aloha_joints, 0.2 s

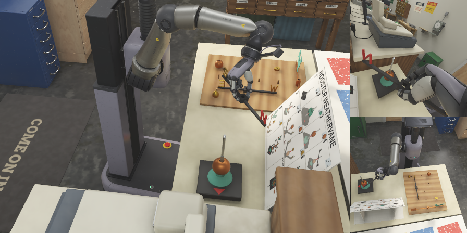R joints 162 2 -5 76 -42 -99 145, 452 -325 1052, 26 -34 -90, -80 -60 0, 12, tips 14 22 104, 14 55 105, 6 38 53, -9 36 47. Torso joints 573. Base. Camera 486 -1252 1799, -19 71 -67, 97 25 -1
[2.821, 0.033, -0.085, 1.330, -0.728, -1.731, 2.534, 0.15, 0.014, 0.022, 0.104, 0.014, 0.055, 0.105, 0.006, 0.038, 0.053, -0.009, 0.036, 0.047, 0.573, 0.000, 0.000, 0.000]

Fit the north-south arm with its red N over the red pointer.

[2.708, 0.027, -0.322, 1.197, -0.630, -1.749, 2.506, 0.00, 0.015, 0.037, 0.100, 0.015, 0.041, 0.100, 0.006, 0.038, 0.053, -0.009, 0.036, 0.047, 0.572, 0.000, 0.000, 0.000]
